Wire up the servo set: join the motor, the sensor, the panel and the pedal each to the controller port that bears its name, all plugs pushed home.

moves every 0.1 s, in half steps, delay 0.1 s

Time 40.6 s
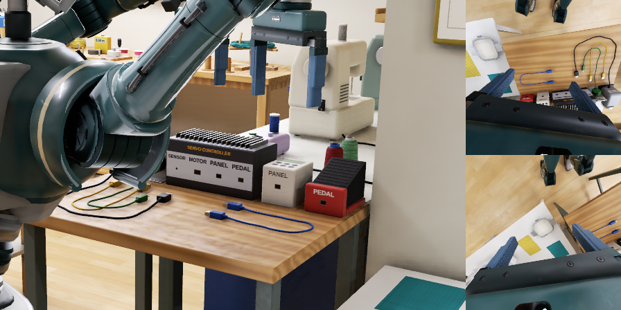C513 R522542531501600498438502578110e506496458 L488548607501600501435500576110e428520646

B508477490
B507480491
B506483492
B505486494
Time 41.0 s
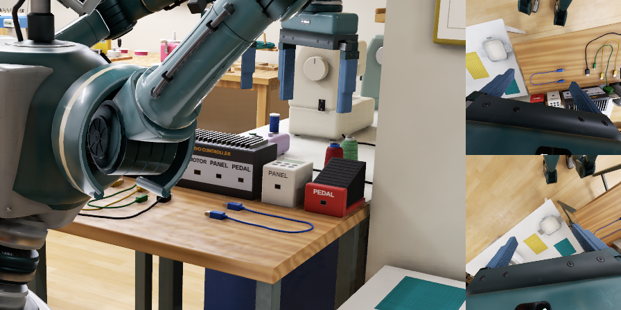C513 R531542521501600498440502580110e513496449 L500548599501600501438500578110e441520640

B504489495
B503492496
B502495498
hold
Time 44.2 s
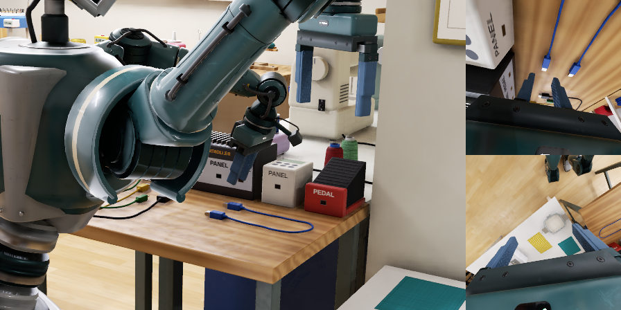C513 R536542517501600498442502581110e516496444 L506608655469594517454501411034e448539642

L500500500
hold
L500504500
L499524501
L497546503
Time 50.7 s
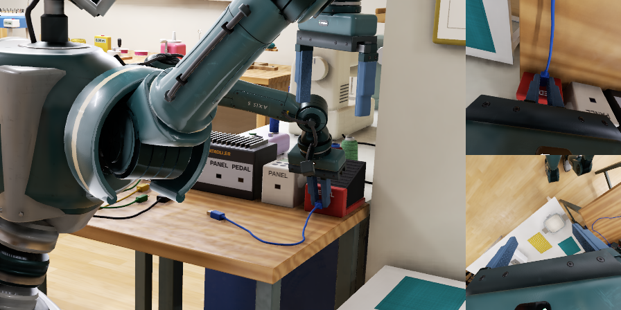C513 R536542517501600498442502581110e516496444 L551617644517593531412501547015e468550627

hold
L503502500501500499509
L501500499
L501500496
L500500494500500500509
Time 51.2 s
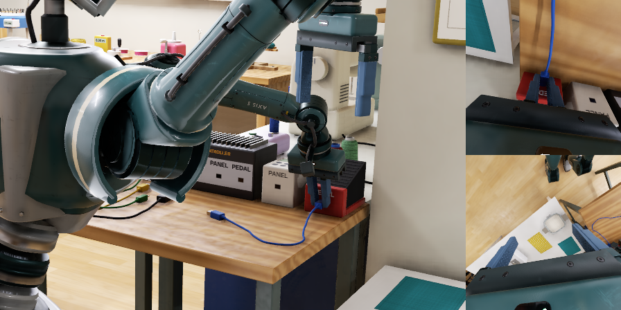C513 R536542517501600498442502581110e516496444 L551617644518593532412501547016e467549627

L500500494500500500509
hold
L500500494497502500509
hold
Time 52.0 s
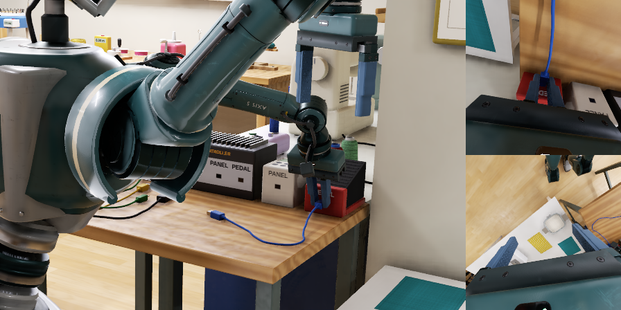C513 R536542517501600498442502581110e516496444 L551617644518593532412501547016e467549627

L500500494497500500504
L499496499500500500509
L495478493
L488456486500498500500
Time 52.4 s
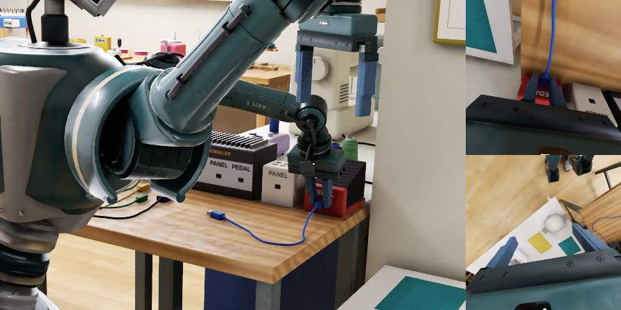C513 R536542517501600498442502581110e516496444 L551615643518593532412501547031e466548628

L475442480500486500500e485452513
L460440479500470500500
L446456485499458501500
L436476495499450501500
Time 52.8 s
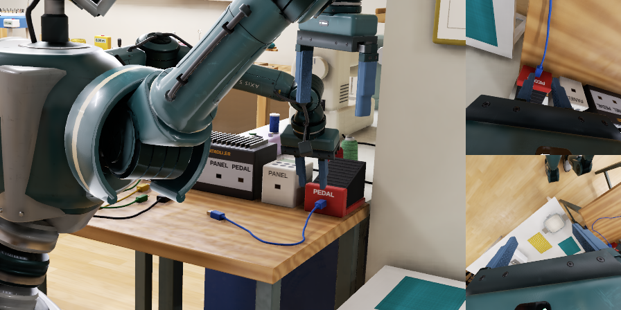C513 R536542516501600498442502581110e516496444 L543603639512593534404502529034e462538631

L431494498499448501500
L426502497499448501500
L423504497499446501500
L423502497500446500500
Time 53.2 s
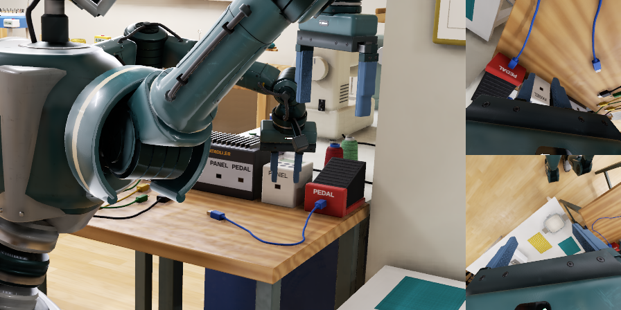C513 R536542517501600498442502581110e516496444 L527602638498593536401502489034e455535636

L425500496500448500500
L426502494499448501500
L428508496499448501500
L431516498499450501500
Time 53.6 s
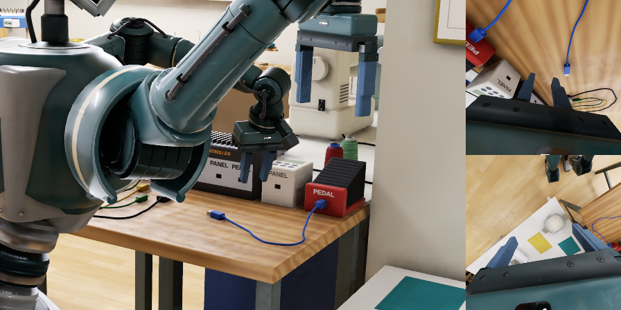C513 R536542517501600498442502581110e516496444 L513603638486594532410502456034e450534640

L439518498499456501500
L449518496500464500500e476500514
L462516494500476500500
L472514495500488500500
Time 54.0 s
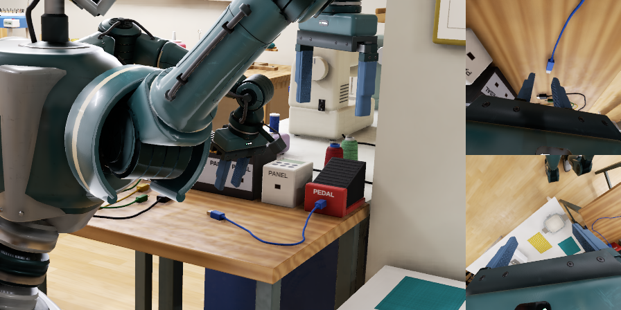C513 R536542517501600498442502581110e516496444 L501606637477594526428502431034e443534644

L483510498
L493504502
hold
hold
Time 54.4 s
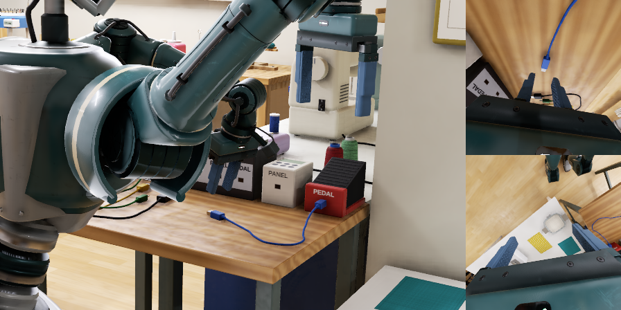C513 R536542517501600498442502581110e516496444 L497608637476594526430502428034e440535646

L503528500
L503556500
L499560499
L497548497
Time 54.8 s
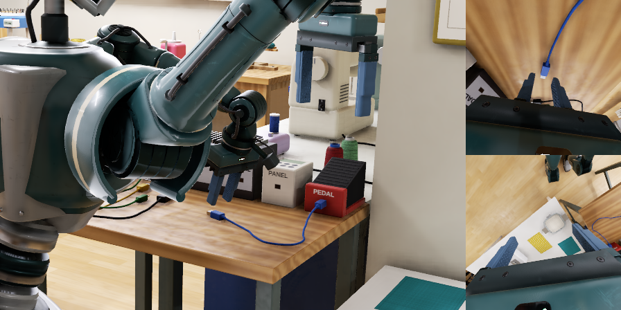C513 R536542517501600498442502581110e516496444 L498617637476594526430501429034e442539646

L499532499
L500520500
L500510500
hold
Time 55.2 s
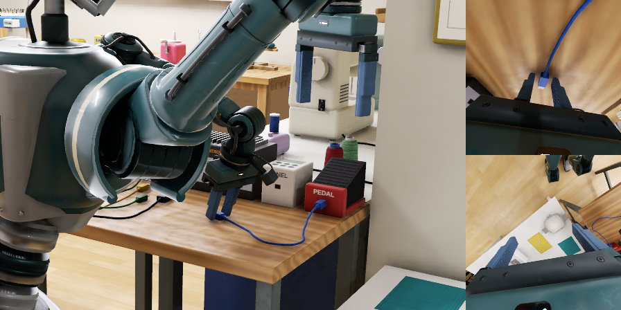C513 R536542517501600498442502581110e516496444 L497622637476594526430502429034e443542645

hold
L501500499500500500466
hold
L500498500
hold
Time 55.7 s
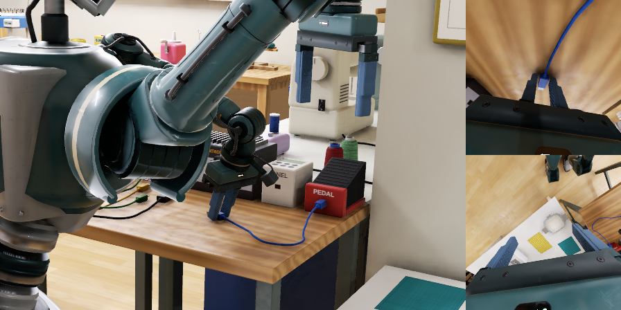C513 R536542517501600498442502581110e516496444 L497622637476594526430502429016e443542645

hold
hold
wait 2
L502482507500502500500
L503464511500508500500
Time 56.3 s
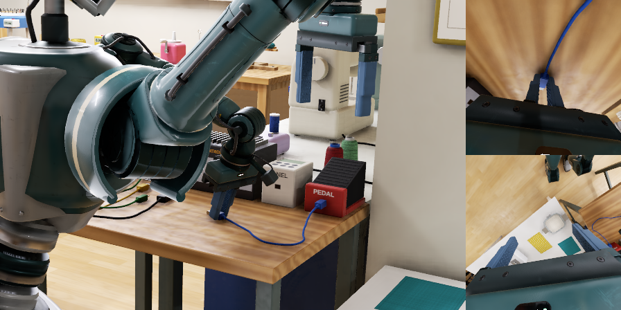C513 R536542517501600498442502581110e516496444 L497622637476594526430501429015e443542645

L505460515500524500500
L505466521500542500500
L505474524500550500500
L507480528500552500500
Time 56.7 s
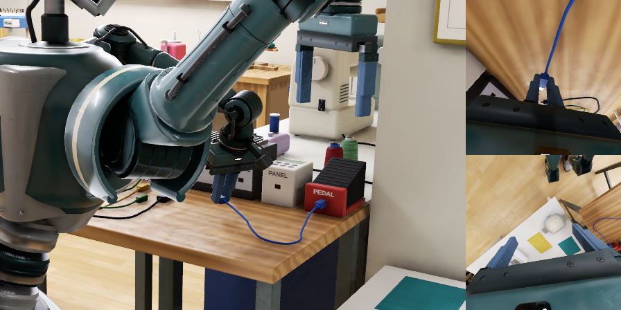C513 R536542517501600498442502581110e516496444 L499613641484594531413502451015e438537647

L507486531501552501500
L507492531500550500500e473488508
L508496532500550500500
L508498535500550500500
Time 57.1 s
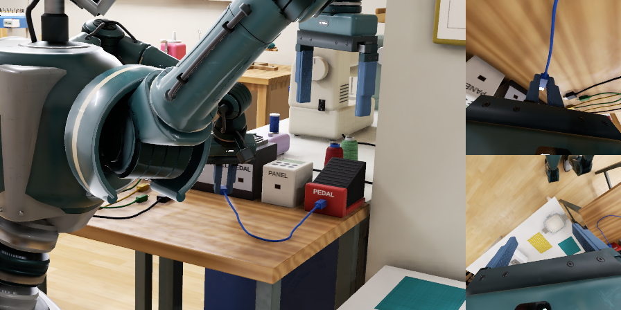C513 R536542517501600498442502581110e516496444 L500611647495594535402502483015e433535648

L508502535500552500500
L511502532500552500500
L514502529500552500500
L514502529500550500500
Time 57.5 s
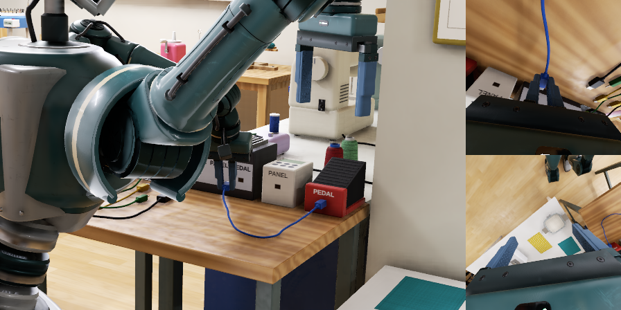C513 R536542517501600498442502581110e516496444 L502611654510594534404501527015e425536651

L515502531500538500500
L517502532500526500500
L517502526500514500500
L514502521
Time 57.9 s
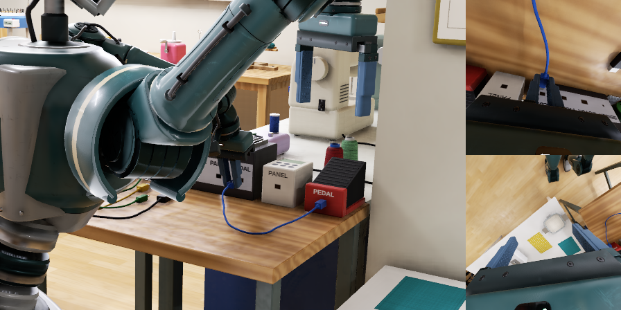C513 R536542517501600498442502581110e516496444 L505612660517594530412501547015e423538652

L508502512
L505502507
hold
hold
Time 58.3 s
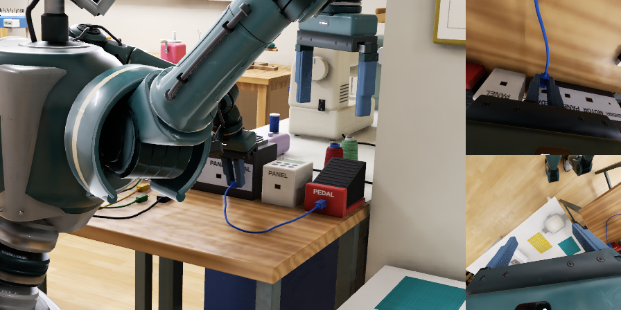C513 R536542517501600498442502581110e516496444 L506612662517594531412501547015e424538651

hold
L492504509
L487506517501500499500
L492504517
L502502513
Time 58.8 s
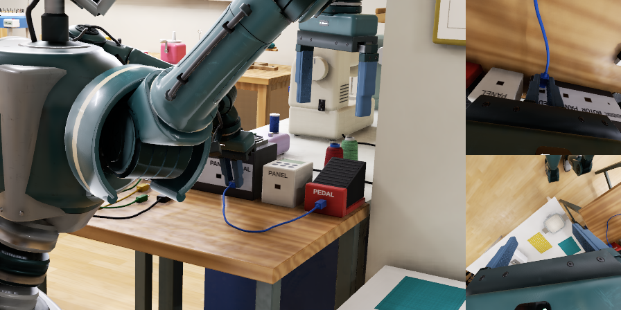C513 R536542517501600498442502581110e516496444 L505613665518593531412502547015e422539652

L508500512
L508498515
L505498513
hold
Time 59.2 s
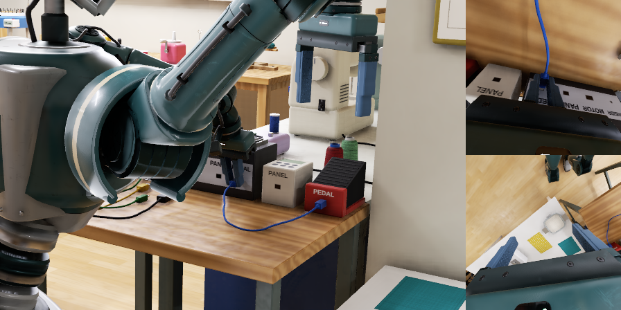C513 R536542516501600498442502581110e516496444 L506613667518593531412501547015e423539652

hold
hold
L505500510
L509500514
L510500515
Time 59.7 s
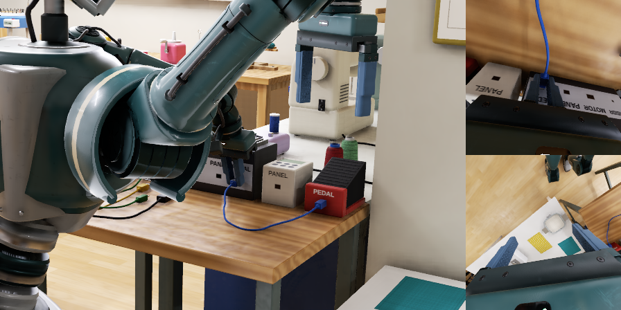C513 R536542516501600498442502581110e516496444 L506613668518594530412501547015e424540652

L511500518
hold
hold
L505500507
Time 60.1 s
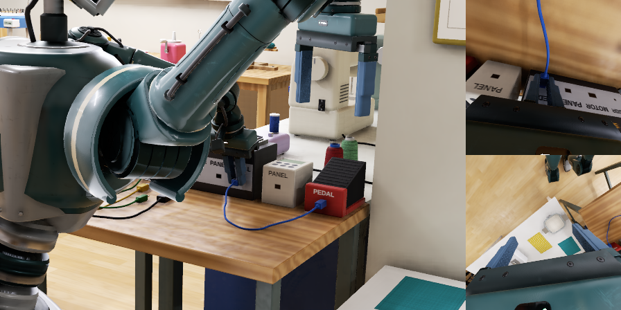C513 R536542516501600498442502581110e516496444 L507613669517594530412501547015e425540652

L500500503
hold
hold
hold
L500500500503500500509
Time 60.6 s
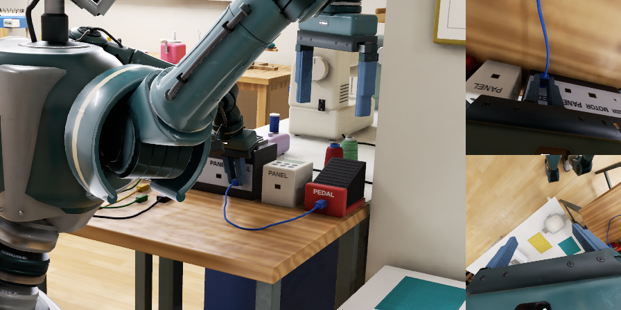C513 R536542517501600498442502581110e516496444 L507613669518594531412502547015e424540652

L501500499
L500500497500500500500
L498500496500500500509
hold
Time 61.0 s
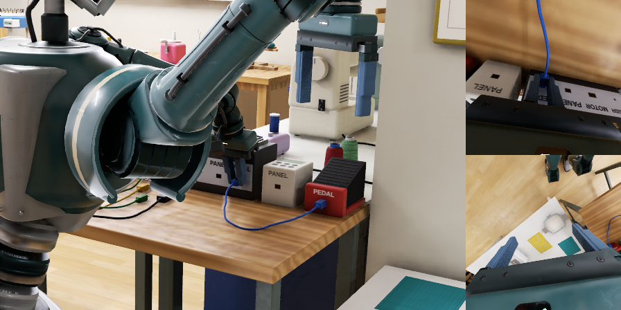C513 R536542517501600498442502581110e516496444 L507613669518593531412501547016e424540652

L498500496500500500509
hold
L498500496497500500509
hold
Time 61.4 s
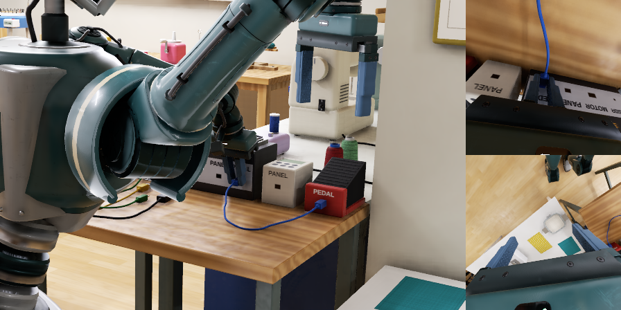C513 R536542517501600498442502581110e516496444 L507613669518593532412501547016e424540652

hold
L500500497500500500515
L500500497500500500504
L499496499500500500509
